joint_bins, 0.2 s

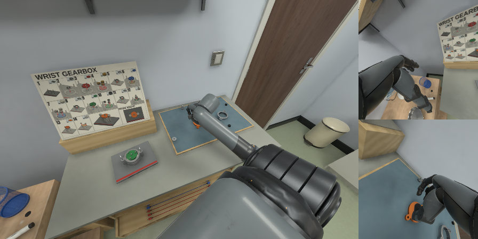R joints -14 40 7 125 19 -74 27, 473 -444 90, 4 -12 -99, 96 -26 7, 11, tips 17 27 108, 26 66 109, 6 44 75, -13 40 67. L joints 89 87 -48 111 -96 103 -115, 480 218 432, 0 0 -100, -92 -40 0, 96, tips 17 13 122, 29 -106 123, 6 -107 125, -18 -107 121. Torso joints 724. Base. Head -38 45. Camera 114 -51 602, 55 -44 -71, -62 -78 0

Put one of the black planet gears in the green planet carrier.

114 124 142 125 123 134 129 30 128 128 128 128 128 128 128 128 128 128 128 128 128 128 128 128 128 128 128 255 128 128 128 128 128 128 128 128 128 128 128 128 128 128 128 128 128 128
